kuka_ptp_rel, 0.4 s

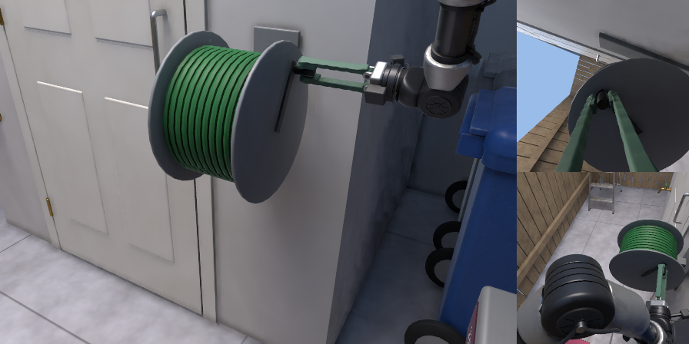R joints 48 50 -19 107 -56 -89 -92, 536 -448 1037, 100 -2 -1, -2 -51 -86, 21. Torso joints 179. Camera 225 338 1253, 41 -78 -47, -88 -48 2

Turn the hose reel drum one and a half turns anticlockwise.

PTP_REL {A1 -6.10, A2 -4.28, A3 -2.56, A4 9.81, A5 3.25, A6 -1.83, A7 -21.24}
GRIP(15.8)
